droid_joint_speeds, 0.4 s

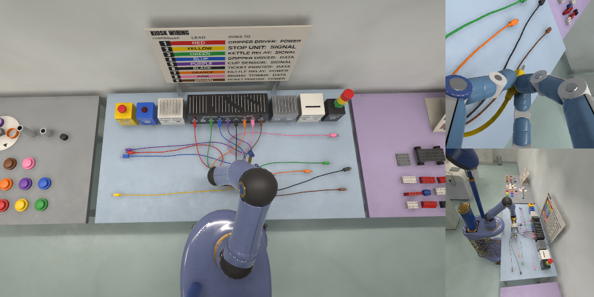R joints 19 33 33 141 96 -75 52, 364 -151 159, 8 -83 -55, -85 -35 40, 3, tips 0 -12 144, 3 2 141, -9 9 145. Torso joints 590. Base. Camera 189 39 1264, 26 0 -97, -3 -100 0

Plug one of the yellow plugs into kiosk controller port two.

[-0.44, 0.25, 0.18, -0.25, -0.22, -0.26, -0.13, 0.99, 0.000, 0.000, 0.000, 0.000, 0.000, 0.000, 0.000, 0.000, 0.000, 0.001, 0.000, 0.000, 0.000]
